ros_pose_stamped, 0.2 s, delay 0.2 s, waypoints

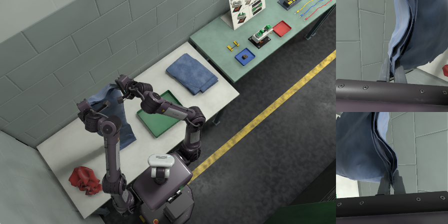R 509 -77 993, 78 31 -54, 57 1 82, 7. L 511 87 986, 76 -9 -65, -65 0 -76, 7. Base. Camera -121 116 2206, 27 -24 -93, -63 -77 1
right_pose: {position: {x: 0.5086, y: -0.0775, z: 0.9928}, orientation: {x: 0.565, y: 0.673, z: 0.421, w: 0.225}}
right_gripper: {position: 0.0067}
left_pose: {position: {x: 0.5109, y: 0.0873, z: 0.9859}, orientation: {x: -0.629, y: 0.655, z: -0.322, w: 0.267}}
left_gripper: {position: 0.0073}
base: {forward: 0.0000, left: 0.0000, turn_left: 0.000}

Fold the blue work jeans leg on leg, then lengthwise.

right_pose: {position: {x: 0.5128, y: -0.0774, z: 0.9916}, orientation: {x: 0.568, y: 0.675, z: 0.417, w: 0.221}}
right_gripper: {position: 0.0052}
left_pose: {position: {x: 0.5149, y: 0.0881, z: 0.9840}, orientation: {x: -0.629, y: 0.656, z: -0.322, w: 0.266}}
left_gripper: {position: 0.0051}
base: {forward: 0.0001, left: 0.0000, turn_left: 0.000}
